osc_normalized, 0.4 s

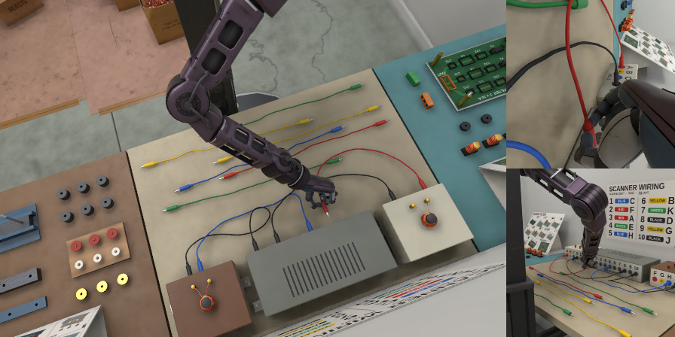R 140 -519 32, 14 -68 -72, 98 19 0, 3, tips 15 27 90, 15 48 91, 6 37 56, -8 35 50, -18 34 46. Base. Camera -41 -739 965, 1 36 -93, 99 -14 -5

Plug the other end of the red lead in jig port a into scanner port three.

[0.010, -0.028, -0.004, 0.000, 0.000, 0.000, 1.00, 0.000, 0.000, 0.000, 0.000, 0.000, 0.000, 0.000, 0.000, 0.000, 0.000, 0.000, 0.000, 0.000, 0.000, 0.000, 0.000, 0.000, 0.000]
